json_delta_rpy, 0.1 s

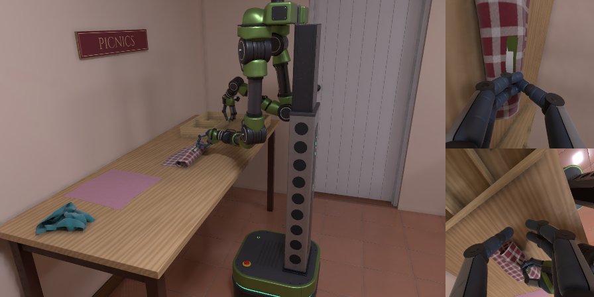R 378 -266 183, 1 0 -100, -88 47 -1, 19, tips 0 -19 146, 12 17 147, -12 18 147. L 500 -52 76, 87 -1 -50, 50 0 87, 0, tips 0 2 144, 12 -3 146, -12 -3 146. Base. Camera -307 1659 726, 33 -88 -34, -94 -34 -3

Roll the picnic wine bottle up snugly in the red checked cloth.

{"left": {"position": {"x": 2.5, "y": -0.9, "z": -0.3}}}
